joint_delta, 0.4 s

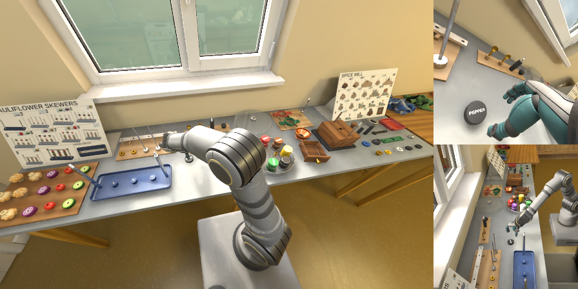R joints -37 22 -2 106 -47 52 104, 472 171 67, 0 -1 -100, 78 -63 0, 56, tips 12 5 105, 18 73 105, 4 73 105. Torso joints 447. Base. Camera 16 144 636, 64 -13 -75, -20 -98 0

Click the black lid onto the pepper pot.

R491548505469483468499501t500500500i500500500m500501500
